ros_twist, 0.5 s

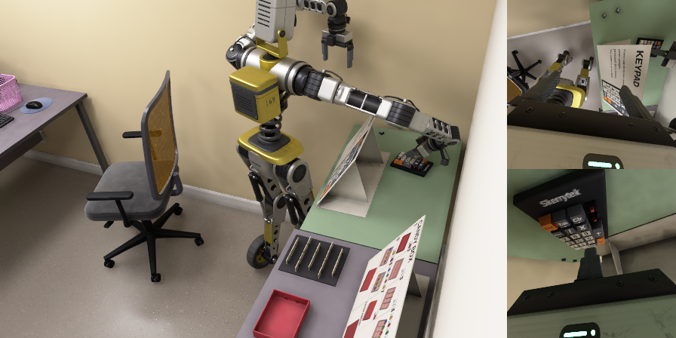R 336 -438 62, -7 71 -70, -100 -9 0, 0. L 260 -131 422, 0 0 -100, 0 -100 0, 110. Base. Camera -1010 -1199 1197, 47 64 -61, 74 -66 -12

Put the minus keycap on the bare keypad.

right_twist: {linear: {x: 0.000, y: 0.000, z: 0.000}, angular: {x: 0.00, y: 0.00, z: 0.00}}
right_gripper: {position: 0.000}
left_twist: {linear: {x: 0.000, y: 0.000, z: 0.000}, angular: {x: 0.00, y: 0.00, z: 0.00}}
left_gripper: {position: 0.110}
cmd_vel: {linear: {x: 0.000, y: 0.000}, angular: {z: 0.000}}
